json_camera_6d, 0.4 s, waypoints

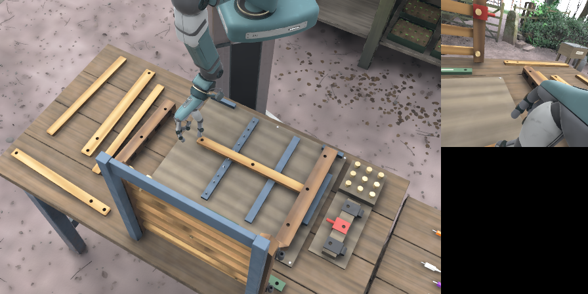R -99 -37 1595, 16 85 50, -94 28 -19, 26, tips 15 18 124, 15 75 125, 7 43 74. Base. Camera 1397, 0 -53 -85
{"arm": {"position": [-0.099, -0.037, 1.595], "rotation": [0.301, 0.437, -0.847, -0.941, 0.282, -0.189], "gripper": 0.026, "thumb": [0.015, 0.018, 0.124], "index": [0.015, 0.075, 0.125], "middle": [0.007, 0.043, 0.074]}, "base": [0.000, 0.000, 0.000]}

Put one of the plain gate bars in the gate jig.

{"arm": {"position": [-0.249, -0.089, 1.628], "rotation": [-0.040, 0.428, -0.903, -0.998, -0.055, 0.018], "gripper": 0.026, "thumb": [0.015, 0.018, 0.124], "index": [0.015, 0.075, 0.125], "middle": [0.007, 0.043, 0.074]}, "base": [0.000, 0.000, 0.000]}
